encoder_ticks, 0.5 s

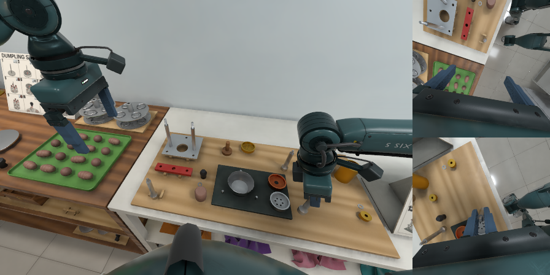R joints 94 64 -106 132 -95 100 6, 296 -298 135, -16 -31 -94, -89 46 0, 14. L joints 110 49 -90 108 107 -100 -39, 418 201 302, 1 0 -100, -99 17 -1, 110. Torso joints 405. Base. Camera 112 -8 538, 73 -7 -68, -9 -100 0
3118,2778,845,3552,969,3188,2112,14,3295,2604,1024,3280,3261,915,1606,110,405,0,0,2048

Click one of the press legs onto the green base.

3128,2515,863,3441,973,3183,1994,8,3294,2604,1023,3282,3260,916,1607,110,406,0,0,2048
